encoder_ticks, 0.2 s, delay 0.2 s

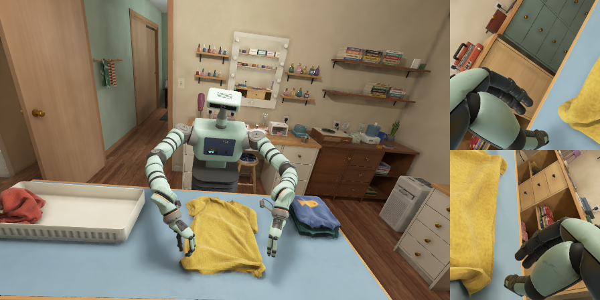R joints 91 39 -65 44 118 -55 -30, 757 -141 882, 23 0 -97, 55 82 13, 20, tips 13 23 104, 18 56 105, 4 56 105. L joints 83 43 -50 61 76 -59 25, 762 173 899, 22 0 -98, -90 40 -20, 32, tips 12 -17 105, 18 -62 105, 3 -62 105. Torso joints 161. Base. Camera 1271 -110 1514, -91 12 -41, 8 99 11
3085,2495,1303,2548,3395,1423,1708,20,13,23,104,18,56,105,4,56,105,2987,2536,1482,2744,2911,1379,2338,32,12,-17,105,18,-62,105,3,-62,105,161,0,0,2048

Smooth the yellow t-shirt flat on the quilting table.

3112,2530,1317,2564,3428,1343,1750,36,13,16,104,18,62,105,4,62,105,3002,2561,1527,2709,3073,1322,2132,38,12,-14,105,18,-65,105,3,-65,105,161,0,0,2048
